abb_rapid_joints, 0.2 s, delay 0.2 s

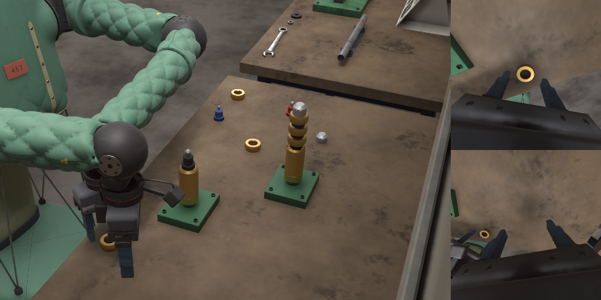R joints 124 49 -123 75 112 -89 -14, 891 -502 172, 0 0 -100, 56 -83 0, 82. L joints 98 -9 -91 71 98 -90 -126, 727 -372 49, 0 0 -100, -45 -89 0, 64. Torso joints 496. Camera 1405 -1092 914, -40 72 -57, 87 50 2
T_ROB_R: MoveAbsJ [124.1,48.9,-123.5,75.1,111.9,-89.2,-14.1], vmax, fine, tool0;
T_ROB_R: g_MoveTo 82.0;
T_ROB_L: MoveAbsJ [98.3,-9.1,-91.4,71.0,98.2,-89.5,-126.5], vmax, fine, tool0;
T_ROB_L: g_MoveTo 63.5;
Set_torso [496.0];

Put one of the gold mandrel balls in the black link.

T_ROB_L: MoveAbsJ [96.2,-9.1,-92.4,71.3,96.5,-88.3,-126.3], vmax, fine, tool0;
T_ROB_L: g_MoveTo 23.5;
